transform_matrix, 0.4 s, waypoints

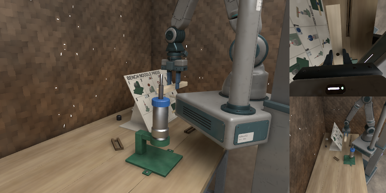R 316 155 221, 0 -1 -100, -82 -57 0, 30. Base. Camera -492 561 390, 92 -30 -24, -31 -95 0
matrix: 0.567 -0.824 0.001 0.316 -0.824 -0.567 -0.006 0.155 0.005 0.002 -1.000 0.221; gripper: 0.030
base: 0.000 0.000 0.000

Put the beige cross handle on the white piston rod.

matrix: 0.591 -0.807 0.000 0.215 -0.807 -0.591 -0.007 0.244 0.005 0.004 -1.000 0.290; gripper: 0.020
